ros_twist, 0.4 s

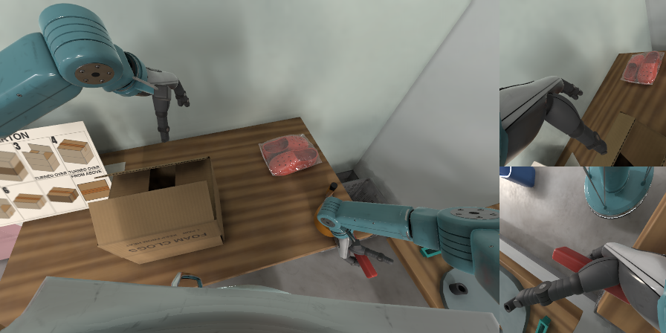R 281 -363 808, -16 -95 -27, -27 30 -92, 96, tips 74 -26 100, 21 87 125, 4 87 125. L 454 200 1183, 0 0 -100, -100 10 0, 96, tips 16 12 123, 21 -106 124, 4 -106 125. Base. Head 4 54. Camera 102 5 1497, 59 4 -81, 7 -100 0

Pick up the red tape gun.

right_twist: {linear: {x: 0.005, y: -0.015, z: 0.003}, angular: {x: 0.00, y: 0.00, z: 0.00}}
right_gripper: {position: 0.093}
right_thumb: {thumb_x: 0.000, thumb_y: 0.000, thumb_z: 0.000}
right_index: {index_x: 0.000, index_y: -0.020, index_z: 0.000}
right_middle: {middle_x: 0.000, middle_y: -0.020, middle_z: 0.002}
left_twist: {linear: {x: 0.000, y: 0.000, z: 0.000}, angular: {x: 0.00, y: 0.00, z: 0.00}}
left_gripper: {position: 0.096}
left_thumb: {thumb_x: 0.000, thumb_y: 0.000, thumb_z: 0.000}
left_index: {index_x: 0.000, index_y: 0.000, index_z: 0.000}
left_middle: {middle_x: 0.000, middle_y: 0.000, middle_z: 0.000}
cmd_vel: {linear: {x: 0.000, y: 0.000}, angular: {z: 0.000}}
head: {pan: 0.00, tilt: 0.00}
